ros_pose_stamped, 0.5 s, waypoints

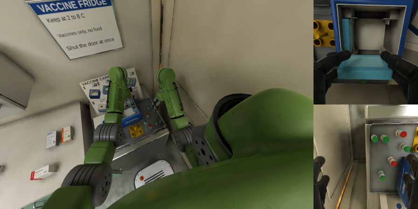R 446 -251 1054, 0 0 -100, 0 100 0, 126, tips 18 -74 147, 18 74 147, -18 74 147, -18 -74 147. L 581 -40 1038, -1 1 -100, 100 0 -1, 47, tips 18 31 147, 18 -32 147, -18 -55 147, -18 53 147. Base. Camera 99 -34 1659, 50 -24 -83, -44 -90 0
right_pose: {position: {x: 0.4457, y: -0.2508, z: 1.0545}, orientation: {x: 0.000, y: -1.000, z: 0.000, w: 0.001}}
right_gripper: {position: 0.1261}
right_thumb: {thumb_x: 0.0184, thumb_y: -0.0739, thumb_z: 0.1467}
right_index: {index_x: 0.0184, index_y: 0.0737, index_z: 0.1467}
right_middle: {middle_x: -0.0184, middle_y: 0.0737, middle_z: 0.1467}
right_ring: {ring_x: -0.0184, ring_y: -0.0737, ring_z: 0.1467}
left_pose: {position: {x: 0.5806, y: -0.0403, z: 1.0376}, orientation: {x: -0.708, y: -0.707, z: 0.000, w: 0.009}}
left_gripper: {position: 0.0467}
left_thumb: {thumb_x: 0.0184, thumb_y: 0.0310, thumb_z: 0.1468}
left_index: {index_x: 0.0184, index_y: -0.0317, index_z: 0.1468}
left_middle: {middle_x: -0.0184, middle_y: -0.0545, middle_z: 0.1470}
left_ring: {ring_x: -0.0184, ring_y: 0.0526, ring_z: 0.1470}
base: {forward: 0.0000, left: 0.0000, turn_left: 0.000}

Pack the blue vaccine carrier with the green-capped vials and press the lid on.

right_pose: {position: {x: 0.4449, y: -0.2503, z: 1.0547}, orientation: {x: 0.000, y: -1.000, z: -0.001, w: 0.001}}
left_pose: {position: {x: 0.5898, y: -0.0584, z: 1.0379}, orientation: {x: -0.707, y: -0.707, z: 0.000, w: 0.000}}
left_gripper: {position: 0.0460}
left_thumb: {thumb_x: 0.0184, thumb_y: 0.0303, thumb_z: 0.1466}
left_index: {index_x: 0.0184, index_y: -0.0321, index_z: 0.1471}
left_middle: {middle_x: -0.0184, middle_y: -0.0411, middle_z: 0.1473}
left_ring: {ring_x: -0.0184, ring_y: 0.0369, ring_z: 0.1472}
base: {forward: 0.0001, left: -0.0001, turn_left: 0.000}
